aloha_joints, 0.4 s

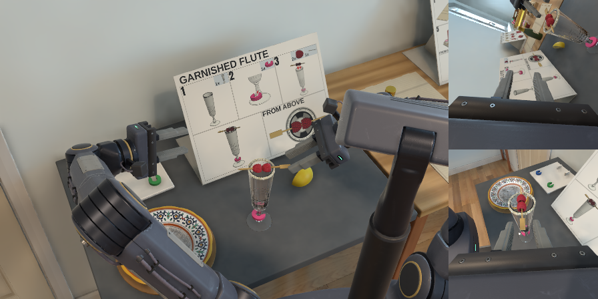R joints 8 14 24 114 38 46 84, 396 -3 217, 8 81 -58, 100 -10 0, 34. L joints 51 13 25 101 55 77 -12, 453 240 270, 37 -90 -23, -33 11 -94, 36. Torso joints 455. Base. Camera -421 273 1150, 68 -10 -72, -17 -99 -2
[0.889, 0.222, 0.432, 1.764, 0.955, 1.351, -0.218, 0.33, 0.138, 0.236, 0.412, 1.986, 0.664, 0.808, 1.466, 0.31, 0.455, 0.000, 0.000, 0.000]

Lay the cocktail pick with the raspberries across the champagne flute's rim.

[0.889, 0.223, 0.432, 1.764, 0.955, 1.350, -0.217, 0.33, 0.208, 0.111, 0.367, 1.921, 0.641, 1.029, 1.490, 0.31, 0.455, 0.000, 0.000, 0.000]
